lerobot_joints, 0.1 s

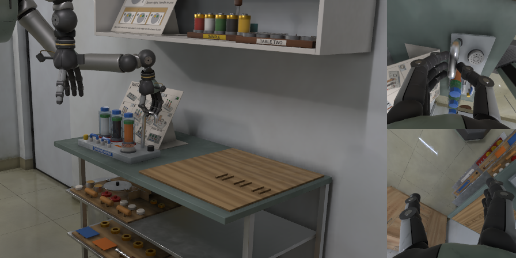R joints 116 53 -126 116 -70 7 59, 468 -302 358, 0 0 -100, 0 100 0, 126, tips 0 -75 145, 23 74 147, 0 74 147, -23 74 147. L joints 36 3 -19 64 35 -97 27, 659 229 206, 6 15 -99, -67 -73 -15, 17, tips 0 19 146, 23 -12 147, 0 -15 147, -23 -15 147. Torso joints 944. Base. Camera 945 -1758 614, -5 97 -23, 100 6 2
{"right_j1.pos": 116.0, "right_j2.pos": 53.4, "right_j3.pos": -126.4, "right_j4.pos": 116.1, "right_j5.pos": -70.0, "right_j6.pos": 7.0, "right_j7.pos": 59.1, "right_grip.pos": 100, "right_thumb_x.pos": 0.0, "right_thumb_y.pos": -75.3, "right_thumb_z.pos": 145.1, "right_index_x.pos": 23.0, "right_index_y.pos": 73.7, "right_index_z.pos": 146.7, "right_middle_x.pos": 0.0, "right_middle_y.pos": 73.7, "right_middle_z.pos": 146.7, "right_ring_x.pos": -23.0, "right_ring_y.pos": 73.7, "right_ring_z.pos": 146.7, "left_j1.pos": 35.5, "left_j2.pos": 2.9, "left_j3.pos": -19.3, "left_j4.pos": 64.2, "left_j5.pos": 35.3, "left_j6.pos": -97.4, "left_j7.pos": 27.4, "left_grip.pos": 13, "left_thumb_x.pos": 0.0, "left_thumb_y.pos": 19.4, "left_thumb_z.pos": 145.5, "left_index_x.pos": 23.0, "left_index_y.pos": -12.0, "left_index_z.pos": 147.0, "left_middle_x.pos": 0.0, "left_middle_y.pos": -15.0, "left_middle_z.pos": 146.5, "left_ring_x.pos": -23.0, "left_ring_y.pos": -14.6, "left_ring_z.pos": 146.8, "t1.pos": 943.9, "forward.pos": 0.0, "left.pos": 0.0, "turn_left.pos": 0.0}

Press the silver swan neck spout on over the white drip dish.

{"right_j1.pos": 116.0, "right_j2.pos": 53.4, "right_j3.pos": -126.4, "right_j4.pos": 116.1, "right_j5.pos": -70.0, "right_j6.pos": 7.0, "right_j7.pos": 59.1, "right_grip.pos": 100, "right_thumb_x.pos": 0.0, "right_thumb_y.pos": -75.3, "right_thumb_z.pos": 145.1, "right_index_x.pos": 23.0, "right_index_y.pos": 73.6, "right_index_z.pos": 146.8, "right_middle_x.pos": 0.0, "right_middle_y.pos": 73.6, "right_middle_z.pos": 146.8, "right_ring_x.pos": -23.0, "right_ring_y.pos": 73.6, "right_ring_z.pos": 146.8, "left_j1.pos": 35.5, "left_j2.pos": 2.9, "left_j3.pos": -19.3, "left_j4.pos": 64.1, "left_j5.pos": 35.3, "left_j6.pos": -97.3, "left_j7.pos": 27.4, "left_grip.pos": 0, "left_thumb_x.pos": 0.0, "left_thumb_y.pos": -4.1, "left_thumb_z.pos": 134.4, "left_index_x.pos": 23.0, "left_index_y.pos": -2.0, "left_index_z.pos": 142.0, "left_middle_x.pos": 0.0, "left_middle_y.pos": -3.7, "left_middle_z.pos": 142.5, "left_ring_x.pos": -23.0, "left_ring_y.pos": -2.2, "left_ring_z.pos": 141.7, "t1.pos": 943.9, "forward.pos": -0.1, "left.pos": 0.1, "turn_left.pos": 0.0}
